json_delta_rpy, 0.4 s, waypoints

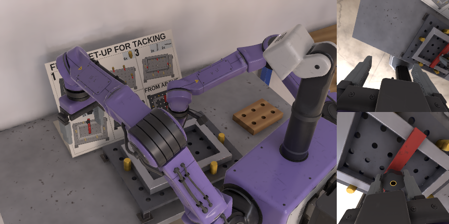R 479 -60 127, 0 0 -100, 46 -89 0, 47. L 519 276 376, 0 0 -100, 0 -100 0, 94. Base. Camera -240 762 1226, 51 -55 -66, -71 -70 3

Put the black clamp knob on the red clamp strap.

{"right": {"position": {"x": -0.7, "y": 0.5, "z": -4.2}, "grip": 0.40}, "left": {"position": {"x": -0.1, "y": -0.4, "z": 0.2}}}
